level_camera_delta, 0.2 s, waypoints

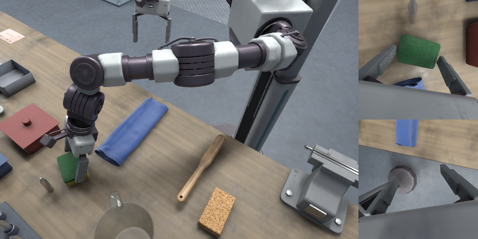R -78 464 758, -5 94 -33, -99 0 16, 104. L -276 615 346, -32 93 -20, -52 0 86, 104. Camera 652, 4 76 65, 100 -5 0

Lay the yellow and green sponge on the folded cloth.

R499500499 L495518496500500500500
